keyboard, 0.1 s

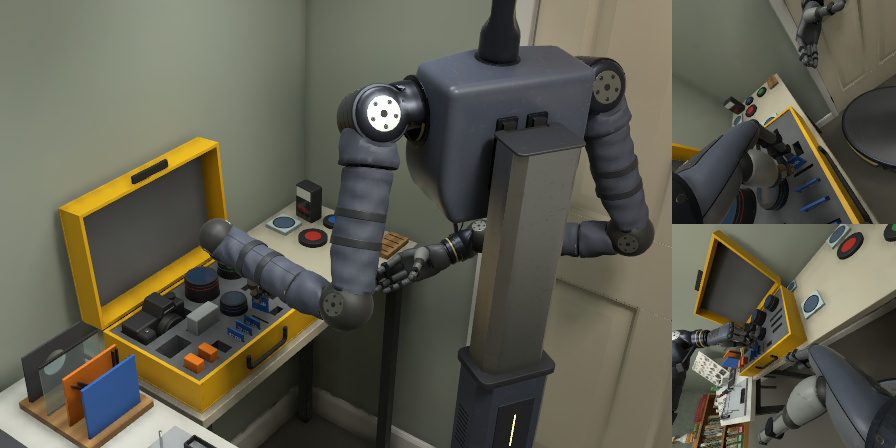R 150 1129 1604, -61 9 -78, -67 46 58, 96, tips 15 -12 123, 21 106 124, 4 106 125, -13 107 122, -28 104 102. L -128 1155 1562, 0 100 1, -58 0 -81, 0, tips 15 -40 125, 24 -54 125, 7 -53 125, -10 -43 56, -22 -42 51. Base. Camera 1290, 1 53 85, 100 -3 0

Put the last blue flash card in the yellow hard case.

L> f4
